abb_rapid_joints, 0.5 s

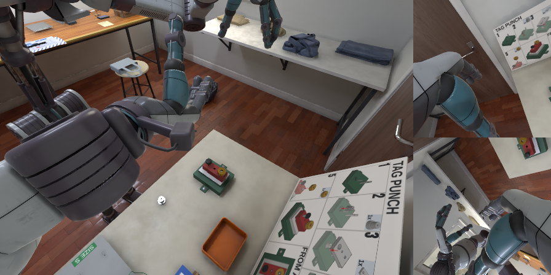R joints 69 50 -52 112 -47 52 -69, 584 6 441, -21 88 42, 11 44 -89, 119, tips 21 -14 152, 33 129 154, 9 130 154. L joints 64 54 -23 126 57 -105 43, 605 298 395, 0 0 -100, -100 0 0, 119, tips 21 14 152, 30 -130 154, 6 -130 154. Torso joints 537. Base. Camera 750 -295 607, -26 62 -74, 91 42 3
T_ROB_R: MoveAbsJ [69.5,50.3,-52.4,112.5,-47.0,51.6,-68.9], vmax, fine, tool0;
T_ROB_R: g_MoveTo 119.0;
T_ROB_R: Set_thumb [21.4,-13.7,151.9];
T_ROB_R: Set_index [33.1,129.5,153.7];
T_ROB_R: Set_middle [9.0,130.1,154.5];
T_ROB_L: MoveAbsJ [64.1,53.8,-22.6,125.6,57.2,-105.0,42.5], vmax, fine, tool0;
T_ROB_L: g_MoveTo 119.0;
T_ROB_L: Set_thumb [21.3,13.6,151.9];
T_ROB_L: Set_index [30.0,-129.6,153.6];
T_ROB_L: Set_middle [5.8,-130.1,154.5];
Set_torso [537.1];
Set_base [0.0,0.0,0.0];

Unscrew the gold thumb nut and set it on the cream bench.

T_ROB_R: MoveAbsJ [65.5,46.7,-58.3,111.9,-17.4,27.3,-47.1], vmax, fine, tool0;
T_ROB_R: Set_thumb [21.3,-13.4,152.0];
T_ROB_R: Set_index [32.9,129.6,153.6];
T_ROB_L: MoveAbsJ [64.0,53.7,-22.7,125.6,57.2,-105.0,42.6], vmax, fine, tool0;
T_ROB_L: Set_thumb [21.3,13.5,151.9];
Set_base [-0.1,-0.1,0.0];
